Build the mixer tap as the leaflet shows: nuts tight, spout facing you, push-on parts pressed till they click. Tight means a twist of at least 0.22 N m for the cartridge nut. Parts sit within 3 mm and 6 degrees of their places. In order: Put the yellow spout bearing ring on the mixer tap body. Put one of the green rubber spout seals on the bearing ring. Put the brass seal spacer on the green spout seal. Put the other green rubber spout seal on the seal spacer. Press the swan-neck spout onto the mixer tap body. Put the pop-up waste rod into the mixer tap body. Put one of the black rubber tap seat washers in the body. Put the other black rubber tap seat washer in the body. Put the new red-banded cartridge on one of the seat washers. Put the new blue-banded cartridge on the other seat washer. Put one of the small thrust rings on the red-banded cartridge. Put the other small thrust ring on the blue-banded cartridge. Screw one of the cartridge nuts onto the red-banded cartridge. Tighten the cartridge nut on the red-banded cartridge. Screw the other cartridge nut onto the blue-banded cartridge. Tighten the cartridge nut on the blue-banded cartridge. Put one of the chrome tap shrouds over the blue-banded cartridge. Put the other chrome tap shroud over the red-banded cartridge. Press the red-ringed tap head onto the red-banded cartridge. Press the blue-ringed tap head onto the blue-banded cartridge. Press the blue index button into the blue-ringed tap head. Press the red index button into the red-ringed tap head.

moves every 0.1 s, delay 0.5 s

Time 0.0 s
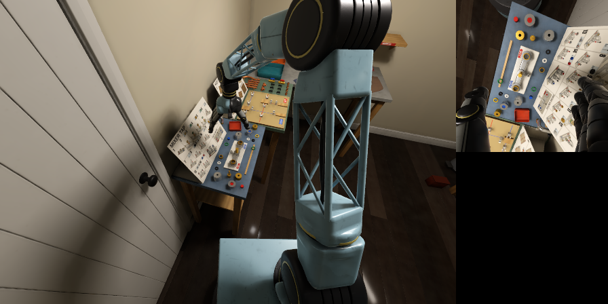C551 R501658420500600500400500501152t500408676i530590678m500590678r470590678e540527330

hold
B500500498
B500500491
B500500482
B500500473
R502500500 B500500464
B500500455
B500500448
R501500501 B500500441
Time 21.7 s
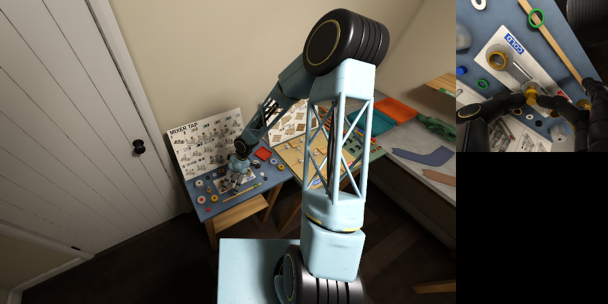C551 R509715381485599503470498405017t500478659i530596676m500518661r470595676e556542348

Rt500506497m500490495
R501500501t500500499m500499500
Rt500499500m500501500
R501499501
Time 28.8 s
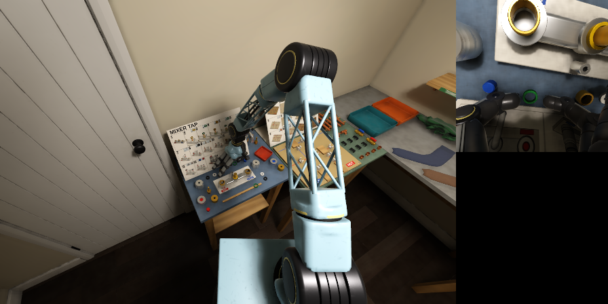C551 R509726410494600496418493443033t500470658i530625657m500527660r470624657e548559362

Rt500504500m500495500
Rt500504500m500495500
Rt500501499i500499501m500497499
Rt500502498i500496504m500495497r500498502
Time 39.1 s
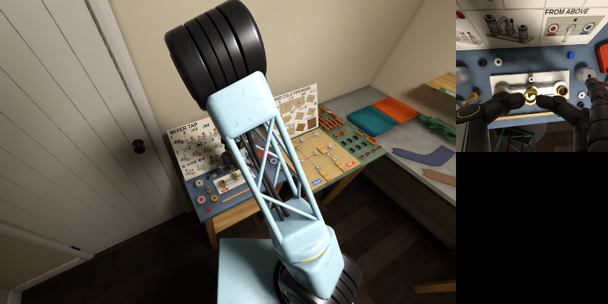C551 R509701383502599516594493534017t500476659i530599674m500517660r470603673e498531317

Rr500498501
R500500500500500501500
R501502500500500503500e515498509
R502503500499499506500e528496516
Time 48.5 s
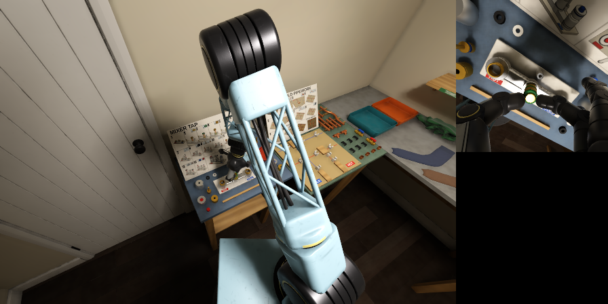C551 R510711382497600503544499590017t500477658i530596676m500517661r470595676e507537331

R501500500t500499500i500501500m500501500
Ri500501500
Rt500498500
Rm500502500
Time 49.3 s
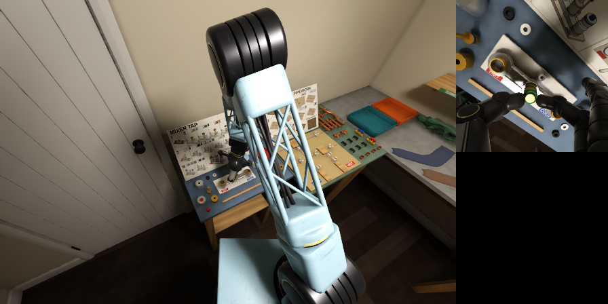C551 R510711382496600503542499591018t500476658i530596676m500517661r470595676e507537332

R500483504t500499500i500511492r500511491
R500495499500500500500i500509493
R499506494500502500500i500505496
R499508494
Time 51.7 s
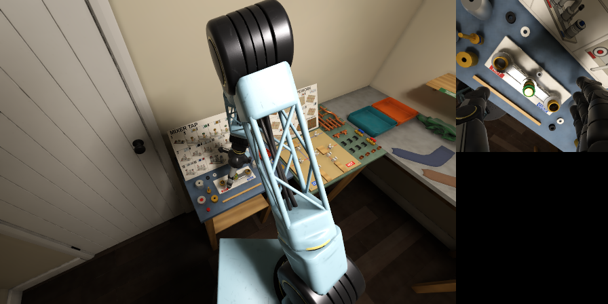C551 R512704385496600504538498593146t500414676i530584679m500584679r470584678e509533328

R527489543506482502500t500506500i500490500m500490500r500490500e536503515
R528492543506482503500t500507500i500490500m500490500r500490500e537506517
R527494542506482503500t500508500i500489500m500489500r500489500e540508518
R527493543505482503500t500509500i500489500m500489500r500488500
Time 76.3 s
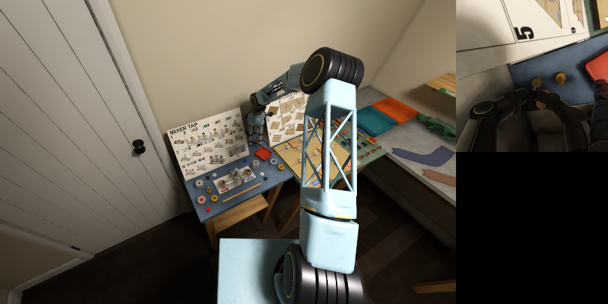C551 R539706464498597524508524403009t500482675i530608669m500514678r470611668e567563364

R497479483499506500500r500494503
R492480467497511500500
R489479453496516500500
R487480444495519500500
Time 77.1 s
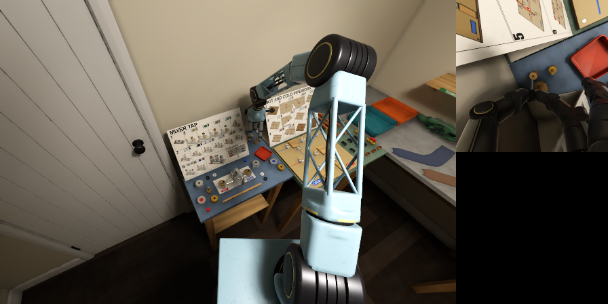C551 R537691452501598522494522403008t500483675i530595676m500514678r470595676e562548353

R469499446494520502500
R466502447494519503500
R466506447495519503500
R466509446495518502500
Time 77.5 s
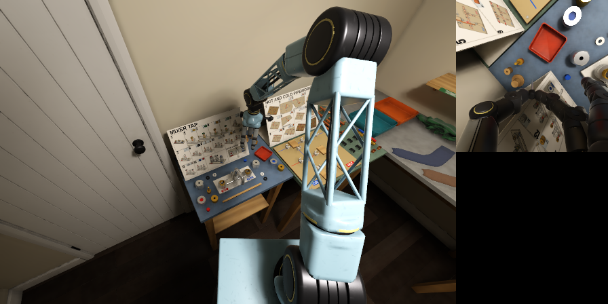C551 R528684428504599515466515407008t500483675i530595676m500514678r470595677e552534341

R470513451496516502500
R478517462497512502500
R488518476498508502500
R496516489
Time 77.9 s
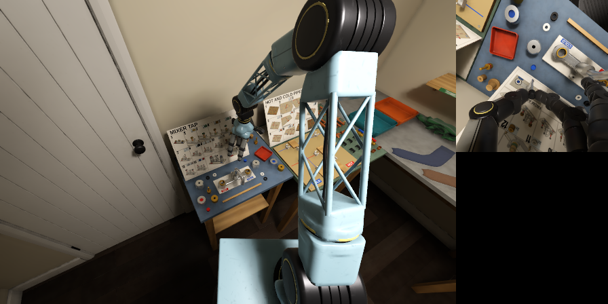C551 R517684409504600508443509418008t500483675i530595676m500514678r470595677e543528332

R500511497
R501506500
hold
hold
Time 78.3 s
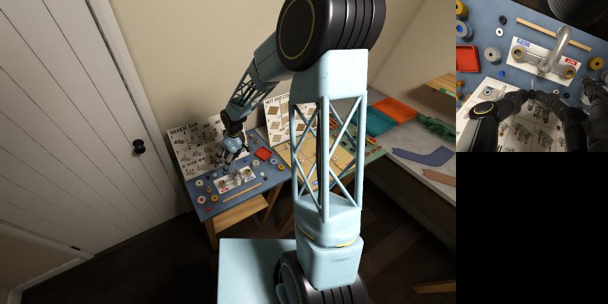C551 R506690391503600504427504431008t500483675i530595676m500514678r470595677e535527330

hold
R500502500498500500500
R500505501497500500500e499505506
R500507501
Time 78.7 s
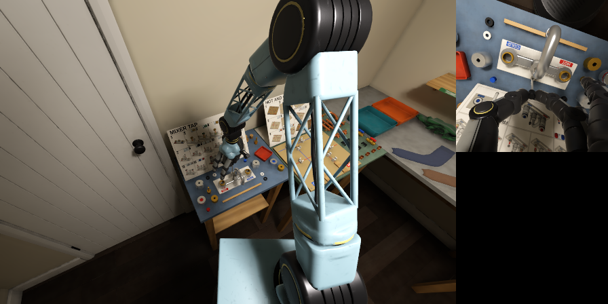C551 R505694389502600503426503433008t500483675i530595676m500514678r470595677e535528332

R500508499
R501506498
R501505499
hold
hold
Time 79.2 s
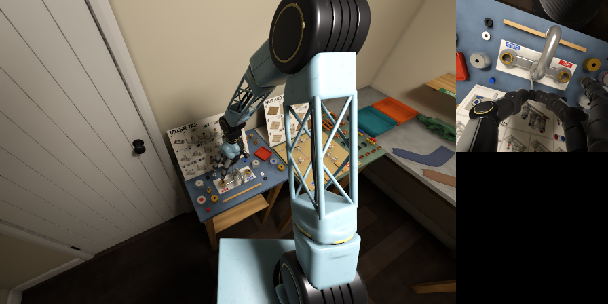C551 R505695389502600500426501432008t500483675i530595676m500514678r470595677e534530334

hold
R500505500
R500511501
R500512500
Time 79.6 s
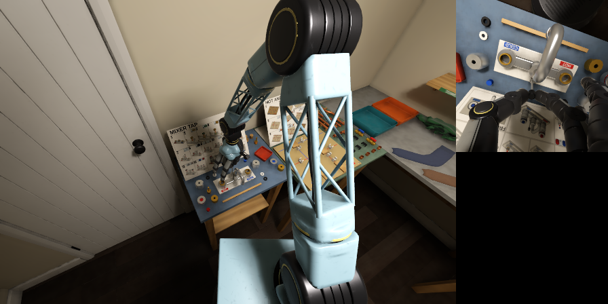C551 R505698389502600500426501432008t500483675i530595676m500514678r470595677e534531335

R500509500
hold
R499501500
hold
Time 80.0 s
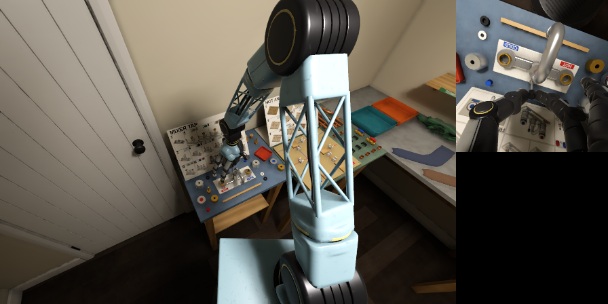C551 R505701389502600500426501432008t500483675i530595676m500514678r470595677e533532336

hold
Rt500509497m500484493
Rt500503499m500494498
R501499500t500499500m500501500
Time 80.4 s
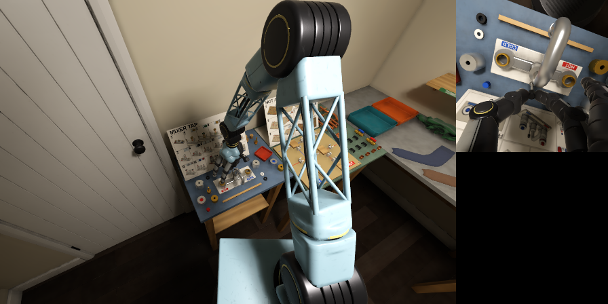C551 R505702389502600500426501432008t500483675i530595676m500514678r470595677e533533338

hold
R500499500t500499500
Rt500499500m500500499
R500498500t500497500m500502500
R500496500t500492500i500510495m500509500r500510495
R500489501t500492500i500517491r500517491
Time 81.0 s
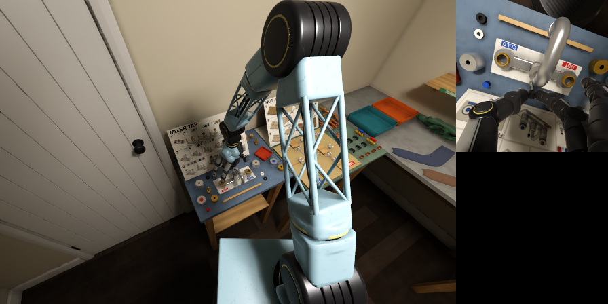C551 R505702389502600500426501432011t500481675i530595676m500516678r470595677e533533338

R501482502t500495500i500519489m500506500r500519489
R502480504500498500500i500515489m500502500r500516489
R503483506500497500500t500500501i500511492r500512491
R502485505i500509492r500509492
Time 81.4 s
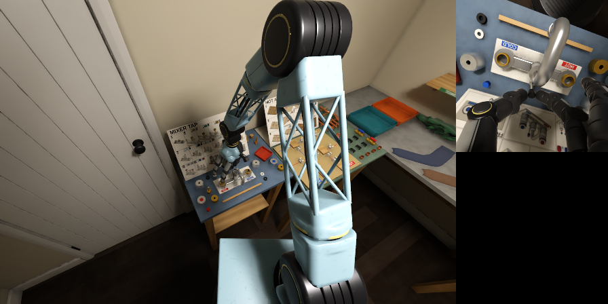C551 R505701389502600500426501432018t500478675i530597675m500519678r470597676e533533337

R500487500i500506495r500506495
R500497496500502500500i500504497r500503497
R500508494500503500500r500505496
R499510495r500503497
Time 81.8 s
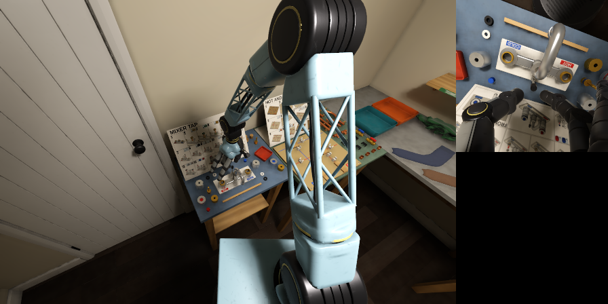C551 R506693391502600500428501430028t500473676i530619661m500525678r470620661e536529333

R499504498r500502498
hold
hold
Rt500499500
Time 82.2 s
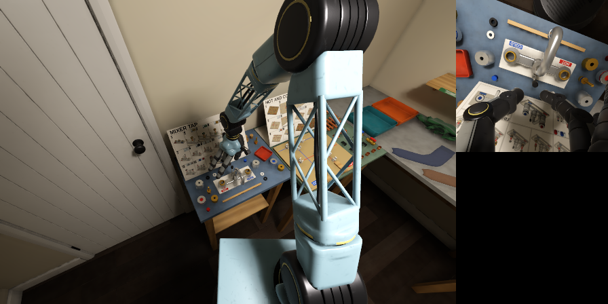C551 R506693390502600500427501432028t500473676i530625657m500525678r470623659e536528332

Rt500490503m500509503
Rt500471507m500531506
Rt500449503m500549503
Rt500445497m500549498
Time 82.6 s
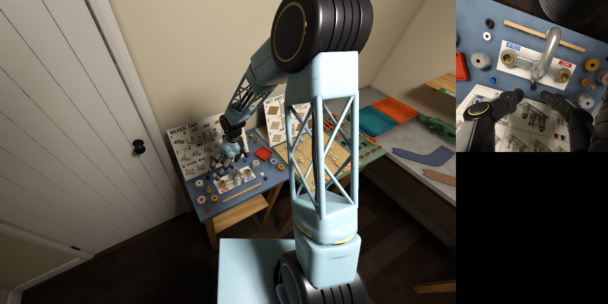C551 R505694389502600500426501432028t500473676i530625657m500525678r470625657e536529332

Rt500463495m500537494
Rt500479494
Rt500490496
hold
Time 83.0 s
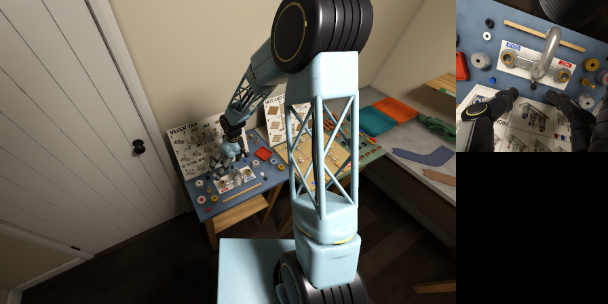C551 R505694389502600500426501432102t500438683i530625657m500563684r470625657e536529332

Rt500499499m500499500
R499497500t500504500m500495500
R497494500499501500500t500507500m500492500
R494493500t500509499m500490499
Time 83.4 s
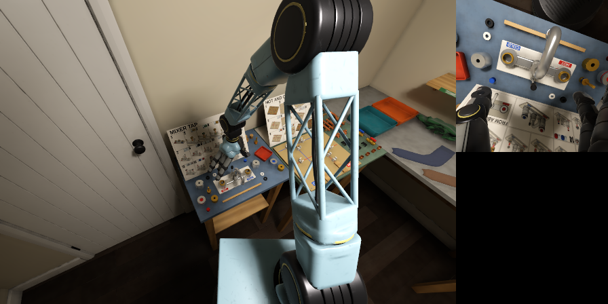C551 R505694389502600500426501432152t500409677i530625657m500590678r470625657e536529332

R491494500498502499500t500510499m500490499
R487496499497503498500t500509499m500490499
R483498499497503498500t500507500m500490500
R481501499496504499500t500506500m500490500
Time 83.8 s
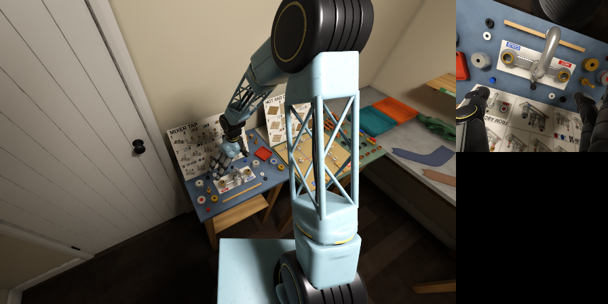C551 R505693389502600500426501433148t500413677i530625657m500585679r470625657e536528332

R480503498496504499500t500507500m500490500
R480506498496504498500t500507500m500489500
R480509498496504498500t500508499m500489500
R481513498495504499500t500508499m500489500
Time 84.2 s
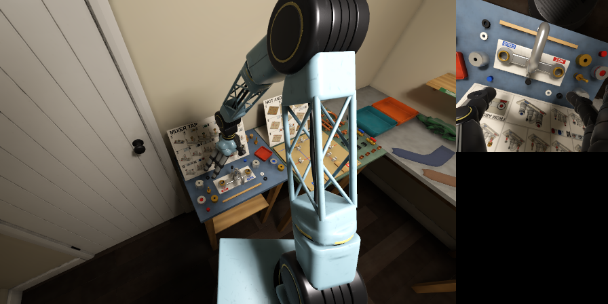C551 R500691389504600496424500435124t500424676i530625657m500571678r470625657e533529332

R483516498496504499500t500508500m500489500
R484519498496504499500t500508500m500489495e484516513
R484519498497504499500t500509500m500488490
R484518498496504499500t500510500m500489486
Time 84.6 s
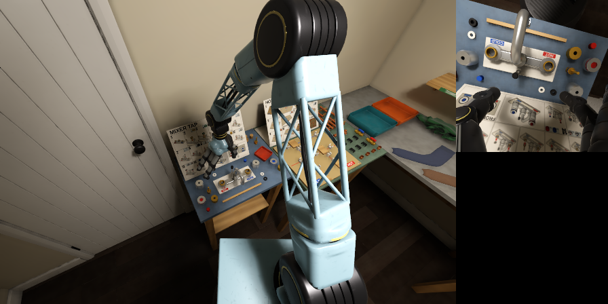C551 R491694388506599489420498441100t500433676i530625657m500556678r470625657e528533336

R485517499497504500500t500510500m500490487
R484516499497503500500t500509497m500491492
R484515498497503499500t500510492m500491497
R484515498496503499500t500511487m500497499
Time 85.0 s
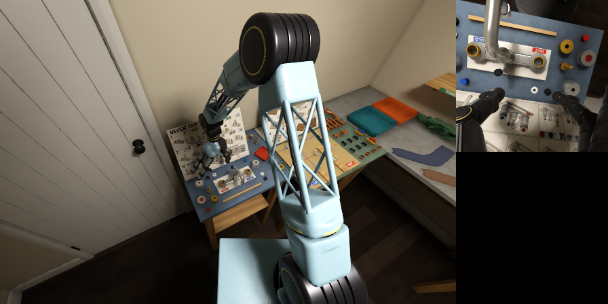C551 R484701387507598483416497446075t500442676i530625657m500540670r470625657e521540341

R485516497497504500500t500511485m500496500
R487516497497503500500t500510489m500498500
R488514497497503500500t500508494
R490514498t500507499
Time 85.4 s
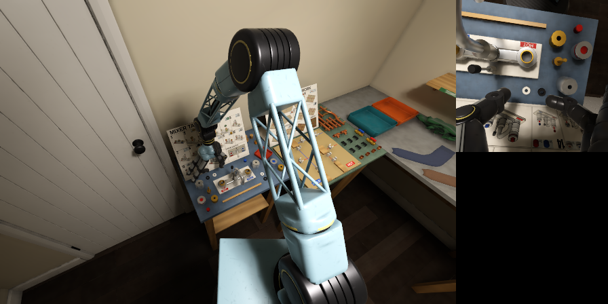C551 R478707386507597479414495449053t500453673i530625657m500530660r470625657e516547347

R493513499499502500500t500497504i500499501m500495498r500498502
R497511499t500494503i500500499m500499500r500499500
R499508500t500498500m500501501r500500499
R500505500t500504498m500502501r500501499
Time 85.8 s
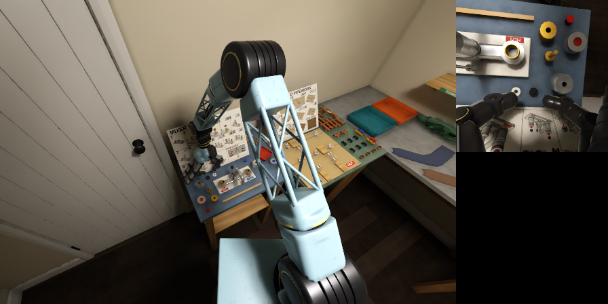C551 R472713385507596474411494454036t500467657i530625657m500527660r470625657e513554351

R500502500t500502498i500503497
Rt500502499
Rt500504500
R500501500
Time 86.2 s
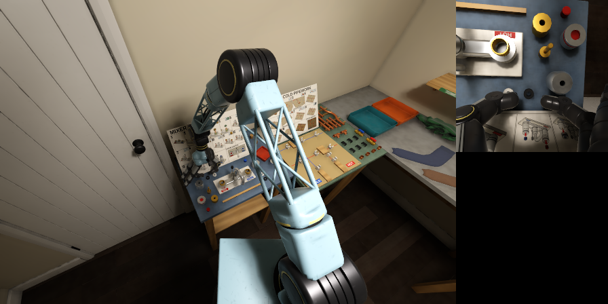C551 R470718385506596473411493456037t500465660i530622660m500525660r470623658e511558353

R501507501t500503500
R501514502
R501516501
R501513500
R500507499500500500500
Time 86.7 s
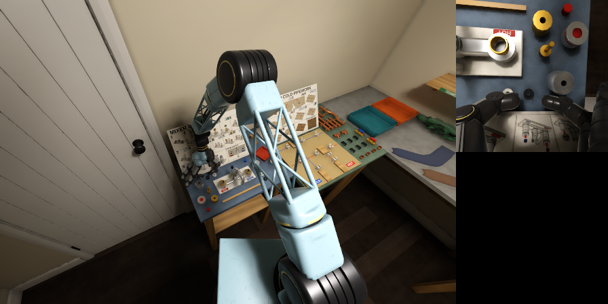C551 R470719385506596473411493456033t500469658i530620661m500526660r470625657e510558353

R500502500
hold
hold
hold
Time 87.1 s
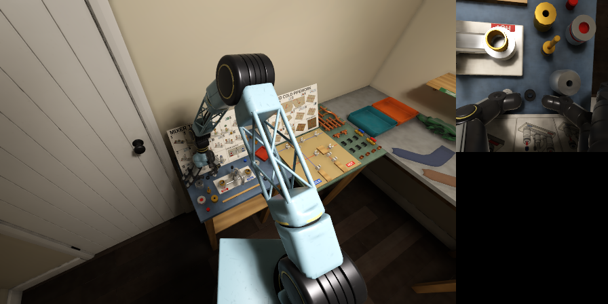C551 R470724385506596472411493456032t500471658i530620661m500526660r470625657e510563356

hold
hold
hold
Rt500502500m500497500
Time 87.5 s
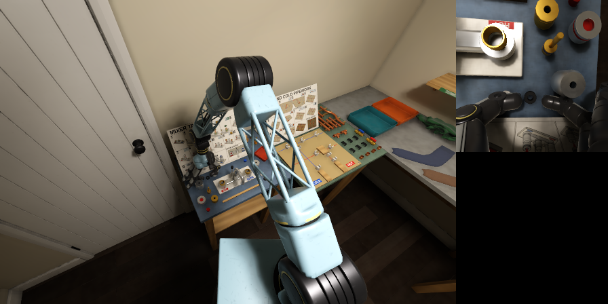C551 R470725385506596472411493456031t500471658i530620661m500526660r470625657e509563356

R501501500t500504500m500495500
Rt500504500m500495500
Rt500504500m500495500
Rt500503500m500495500
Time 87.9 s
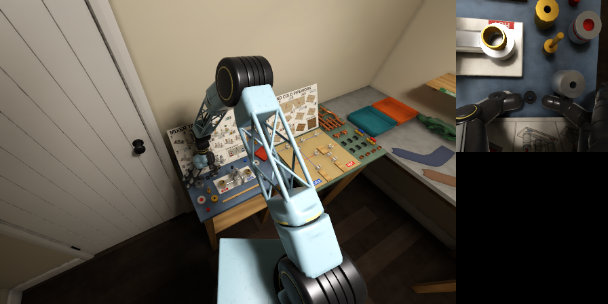C551 R470725385506596473411493456031t500471658i530620661m500526660r470625657e509563356

Rt500503500m500495500
R500500500t500503500m500495500
Rt500504500m500495500
Rt500504500m500495500
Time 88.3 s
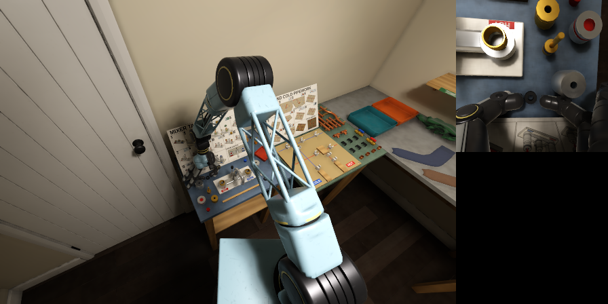C551 R470725385506596473411493456023t500475658i530620661m500521660r470625657e509563356

Rt500501499i500504496m500497498
Rt500505496i500501499m500490494r500494505
R500500500t500509494i500498502m500484490r500493506
R501494500t500510494i500495504m500483489r500493506
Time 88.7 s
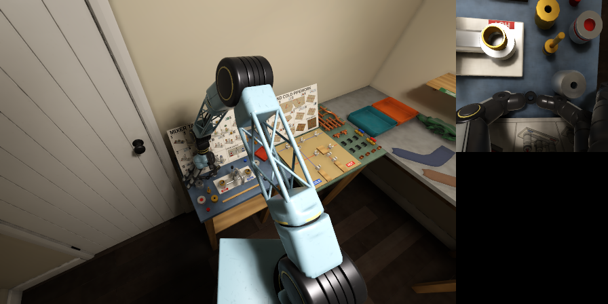C551 R470725385506596473411493456014t500478658i530620661m500516660r470625657e510563356

R503487499500499500500t500512494i500494505m500481489r500492506
R507480495500495500500i500493505r500492506
R511476490500490500500t500509496i500494504m500486493r500492506
R515472487500484500500t500508496i500496502m500488494r500492505e507473483
R521470483500479500500m500486493r500492505e508471480
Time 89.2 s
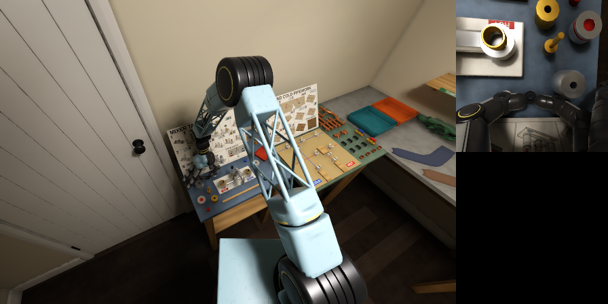C551 R470725385506596472411493455014t500478658i530617663m500515661r470621660e510562356

R529473479500473499500t500510495m500485491r500492505
R536480477500469499500t500511494m500483490r500492505
R533494479499472499500t500512494m500482489r500492504
R525508483499478499500
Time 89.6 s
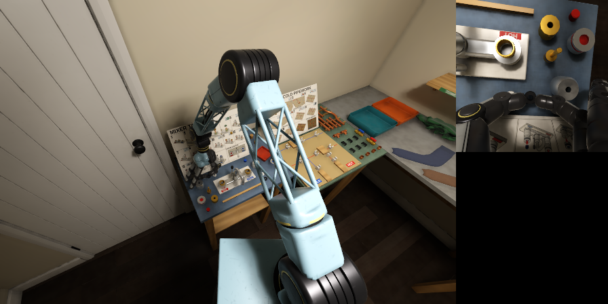C551 R474717382509596474416493447013t500478659i530607671m500515661r470612667e513554351

R513516491499487499500r500496502
R505515497i500506496r500497501
R501509500t500510494m500484490r500497501
Rt500507496i500505497m500488494r500497501
